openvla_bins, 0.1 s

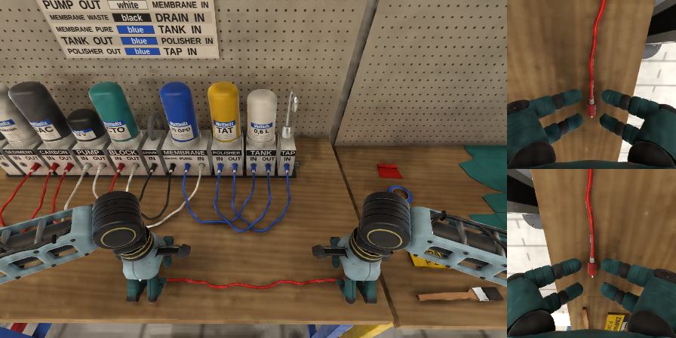R 200 234 517, 0 71 71, 0 -71 71, 22, tips 19 -19 109, 19 19 109, -19 19 109, -19 -19 109. L -209 234 521, 1 71 71, 0 71 -71, 22, tips 19 19 109, 19 -19 109, -19 -18 109, -19 19 109. Base. Head 0 45. Camera 569, 0 -71 -71

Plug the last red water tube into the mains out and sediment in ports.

126 130 130 128 130 129 49 128 128 128 128 128 128 128 128 128 128 128 128 127 130 130 128 126 128 50 128 128 128 128 128 128 128 128 128 128 128 128 128 128 128 128 128
